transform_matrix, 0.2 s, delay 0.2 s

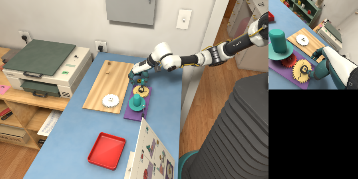R 444 -426 84, 1 1 -100, 91 -41 1, 43, tips 15 18 124, 24 75 126, 6 76 125, -10 40 66, -21 40 59. Base. Camera 700 273 783, -22 -67 -71, -95 30 2
matrix: 0.407 0.914 0.013 0.444 0.914 -0.407 0.008 -0.426 0.012 0.009 -1.000 0.084; gripper: 0.043; thumb: 0.015 0.018 0.124; index: 0.024 0.075 0.126; middle: 0.006 0.076 0.125; ring: -0.010 0.040 0.066; little: -0.021 0.040 0.059
base: 0.000 0.000 0.000

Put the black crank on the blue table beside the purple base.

matrix: 0.492 0.871 0.005 0.429 0.871 -0.492 0.002 -0.413 0.004 0.003 -1.000 0.083; middle: 0.006 0.075 0.125
